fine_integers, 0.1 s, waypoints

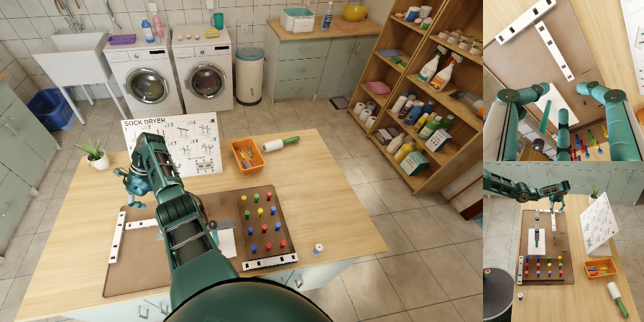R 490 355 1056, 0 0 -100, 70 -72 0, 51, tips 0 -34 153, 29 17 153, -29 17 152. Base. Head 5 49. Camera 108 6 1735, 66 5 -75, 8 -100 0
49020,35497,105602,-29107,-11811,-48,5111,0,-3426,15252,2907,1678,15277,-2922,1687,15245,0,0,0,796,8535

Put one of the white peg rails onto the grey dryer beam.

49049,35460,103759,-29136,-11648,-62,5077,0,-3361,15252,2930,1657,15271,-2839,1654,15236,10,0,-2,964,8569
